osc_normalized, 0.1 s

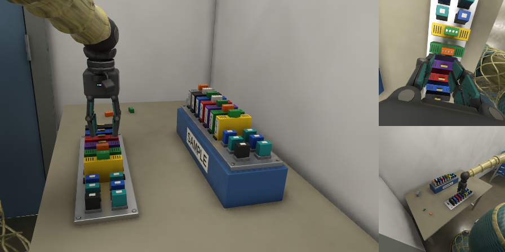R 531 -160 122, 0 0 -100, -100 10 0, 42. Base. Camera 542 -950 435, 24 90 -37, 97 -24 5

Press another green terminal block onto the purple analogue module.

[0.032, 0.140, -0.003, -0.002, 0.002, -0.099, 0.18, 0.000, 0.000, 0.000]
